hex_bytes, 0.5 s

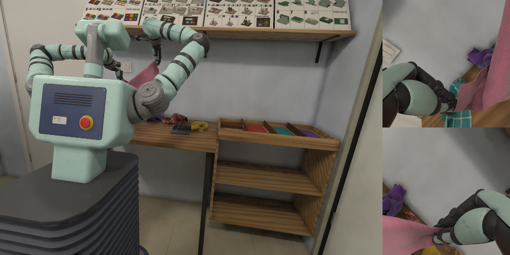R -195 -61 1122, 3 98 21, 15 -21 97, 0, tips 12 34 106, 19 42 105, 4 42 106. L -424 70 1156, 3 98 20, -14 21 -97, 0, tips 11 -41 104, 18 -37 104, 4 -40 105. Base. Camera 1158, 2 27 96, 100 -6 0

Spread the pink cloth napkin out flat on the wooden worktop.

8047FF7FF800800800FEB8008008008008008008008008008B58278A2800800800FFF7F68308178047D381E7FF7F0803800800800
